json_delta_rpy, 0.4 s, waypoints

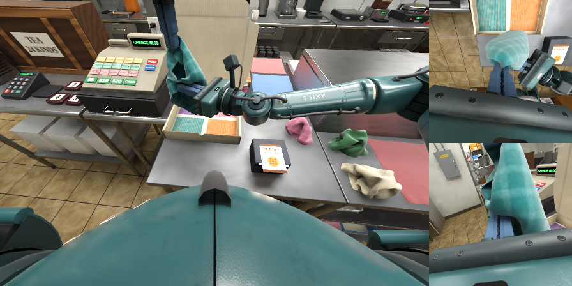R 470 86 277, 49 87 -3, 87 -49 2, 2. L 488 98 381, 0 0 -100, -33 -94 1, 3. Base. Head 0 52. Camera 104 0 496, 62 0 -79, 0 -100 0

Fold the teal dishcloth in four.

{"right": {"position": {"x": -2.9, "y": -19.1, "z": 27.2}, "rotation": {"roll": -12.7, "pitch": 6.9, "yaw": 3.4}, "grip": 0.00}, "left": {"position": {"x": 1.8, "y": 32.0, "z": -18.7}, "rotation": {"roll": 0.3, "pitch": -0.1, "yaw": -16.0}, "grip": 0.00}, "base": {"forward": -0.2, "left": 0.0, "turn_left": 0.0}, "head": {"pan": -0.2, "tilt": -0.1}}
